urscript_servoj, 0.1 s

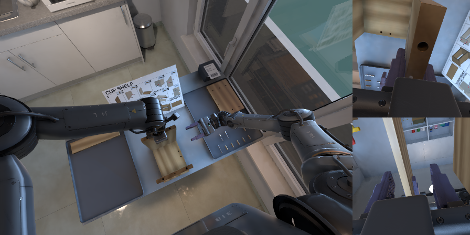R joints 31 43 -93 61 6 72 -145, 349 -167 160, 0 100 0, -100 0 1, 57. L joints 97 0 -125 101 -54 1 -81, 376 -13 276, 0 0 -100, 100 -1 0, 20. Torso joints 659. Base. Camera 209 -21 965, 30 -13 -94, -40 -92 0
servoj([0.5325, 0.7509, -1.6194, 1.0575, 0.1065, 1.2599, -2.5357]) # right
rq_move(101) # right
servoj([1.7001, -0.0040, -2.1824, 1.7632, -0.9480, 0.0219, -1.4171]) # left
rq_move(200) # left
set_torso([0.659])
set_base([0.000, 0.000, 0.0000])

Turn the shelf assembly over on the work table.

servoj([0.5323, 0.7517, -1.6195, 1.0590, 0.1065, 1.2593, -2.5357]) # right
servoj([1.6962, -0.0046, -2.1862, 1.7644, -0.9446, 0.0159, -1.4208]) # left
rq_move(254) # left
set_base([0.000, 0.000, -0.0001])
